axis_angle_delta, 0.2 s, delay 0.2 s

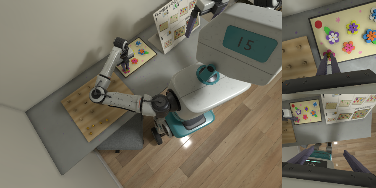R 290 -93 373, 0 0 -100, 0 -100 0, 128. L 447 277 36, 0 0 -100, 18 -98 0, 14. Base. Camera -86 390 930, 33 -13 -94, -43 -90 -2

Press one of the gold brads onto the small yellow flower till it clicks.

right position: 0.0 0.0 0.0
left position: 0.0 0.1 0.2; rotation: -0.54 0.71 -0.45 0.1; gripper: 1.4
